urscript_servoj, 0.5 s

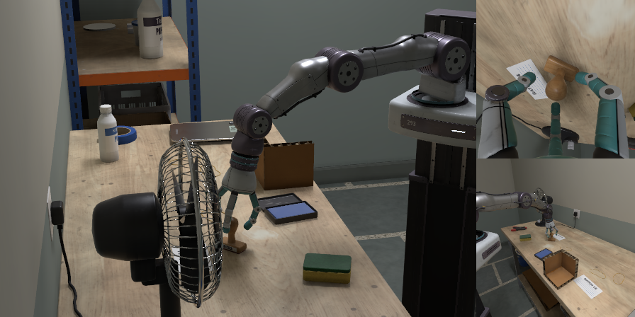R joints 26 82 38 46 -108, 568 -252 963, 22 -11 -97, 15 99 -8, 62, tips 0 -38 123, 33 19 123, -33 19 123. Torso joints 805. Camera 1832 664 1697, -76 -54 -35, -57 82 -2
servoj([0.4621, 1.4291, 0.6554, 0.8046, -1.8886])
rq_move(123)
set_thumb([0.000, -0.038, 0.123])
set_index([0.033, 0.019, 0.123])
set_middle([-0.033, 0.019, 0.123])
set_torso([0.805])

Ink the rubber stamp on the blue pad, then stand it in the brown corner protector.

servoj([0.4630, 1.4259, 0.6571, 0.8058, -1.8894])
rq_move(166)
set_thumb([0.000, -0.026, 0.123])
set_index([0.022, 0.013, 0.123])
set_middle([-0.022, 0.013, 0.123])
